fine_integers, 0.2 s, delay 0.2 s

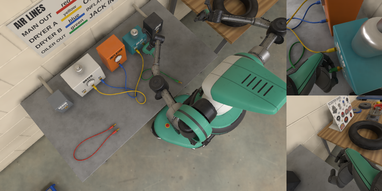R 486 -413 158, 50 39 -77, 26 -92 -30, 13, tips 18 27 106, 17 67 107, 7 44 74, -10 40 66, -22 39 59. L 613 -62 33, 43 -40 -81, 8 -88 48, 1, tips 15 -35 106, 19 -58 108, 6 -45 63, -10 -43 56, -22 -41 51. Base. Camera 124 448 1347, 17 -17 -97, -69 -72 1
48568,-41336,15844,-26448,-2272,-8028,1304,1752,2736,10627,1727,6688,10750,660,4391,7440,-1014,4007,6630,-2170,3939,5922,61338,-6219,3289,26023,2486,5656,107,1541,-3526,10560,1855,-5764,10800,616,-4502,6301,-1033,-4301,5597,-2187,-4149,5069,0,0,0

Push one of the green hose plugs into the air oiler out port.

48581,-41334,15823,-26450,-2273,-8024,1344,1770,2693,10638,1717,6672,10750,660,4396,7454,-1017,4013,6647,-2115,3959,5844,62442,-6287,3441,26033,2567,5892,0,2051,-5731,9129,2347,-3499,9198,618,-4429,6264,-1071,-4257,5556,-2145,-4146,5066,23,-1,1
